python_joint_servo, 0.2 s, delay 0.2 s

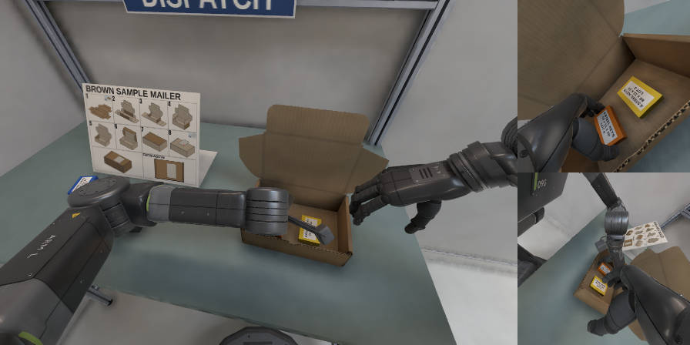R joints 64 83 -42 132 116 -73 -26, 297 -238 160, 0 0 -100, 26 97 0, 76, tips 15 1 125, 21 92 126, 4 92 126, -13 93 122, -27 94 107. L joints 74 13 -84 118 36 -95 70, 387 -54 22, 5 11 -99, -91 41 0, 73, tips 15 -5 125, 20 -94 128, 4 -94 125, -12 -93 122, -28 -95 107. Torso joints 280. Base. Head -1 42. Camera 100 -4 492, 71 -1 -71, -1 -100 0
right.servo_j([1.120, 1.440, -0.732, 2.299, 2.029, -1.281, -0.453])
right.gripper.move(0.076)
right.move_thumb(0.015, 0.001, 0.125)
right.move_index(0.021, 0.092, 0.126)
right.move_middle(0.004, 0.092, 0.126)
right.move_ring(-0.013, 0.093, 0.122)
right.move_little(-0.027, 0.094, 0.107)
left.servo_j([1.284, 0.235, -1.470, 2.054, 0.628, -1.667, 1.222])
left.gripper.move(0.073)
left.move_thumb(0.015, -0.005, 0.125)
left.move_index(0.020, -0.094, 0.128)
left.move_middle(0.004, -0.094, 0.125)
left.move_ring(-0.012, -0.093, 0.122)
left.move_little(-0.028, -0.095, 0.107)
torso.move(0.280)
base.move(0.000, 0.000, 0.000)
head.move(-0.014, 0.735)

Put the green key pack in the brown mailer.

right.move_index(0.021, 0.093, 0.125)
right.move_middle(0.004, 0.093, 0.126)
right.move_ring(-0.013, 0.092, 0.122)
left.servo_j([1.285, 0.235, -1.468, 2.053, 0.631, -1.667, 1.220])
left.gripper.move(0.081)
left.move_thumb(0.015, 0.000, 0.125)
left.move_index(0.021, -0.099, 0.126)
left.move_middle(0.004, -0.095, 0.125)
left.move_ring(-0.012, -0.095, 0.122)
left.move_little(-0.028, -0.098, 0.105)
head.move(-0.015, 0.734)
